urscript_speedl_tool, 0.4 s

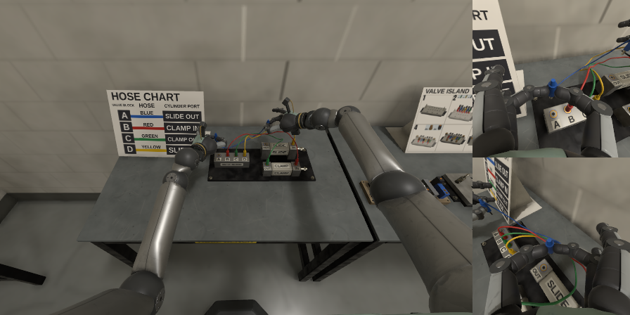R 135 548 669, -69 51 52, 59 -2 81, 6, tips 0 -14 129, 23 78 145, 0 10 131, -23 78 145. L -85 571 610, 30 40 87, 95 -1 -33, 6, tips 0 14 129, 23 -80 144, 0 -10 131, -23 -78 145. Base. Camera 721, 0 75 66, 100 0 0

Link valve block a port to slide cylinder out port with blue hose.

speedl(in_tool([-0.058, -0.038, 0.009, 0.06, 0.01, -0.05]), a=5) # right
rq_move(255) # right
set_thumb([0.000, 0.000, 0.000]) # right
set_index([0.000, 0.000, 0.000]) # right
set_middle([0.000, 0.000, 0.000]) # right
set_ring([0.000, 0.000, 0.000]) # right
speedl(in_tool([-0.079, 0.019, 0.006, 0.00, 0.03, 0.01]), a=5) # left
rq_move(255) # left
set_thumb([0.000, 0.000, 0.000]) # left
set_index([0.000, 0.000, 0.000]) # left
set_middle([0.000, 0.005, -0.005]) # left
set_ring([0.000, 0.000, 0.000]) # left
set_base([0.000, 0.000, 0.000])
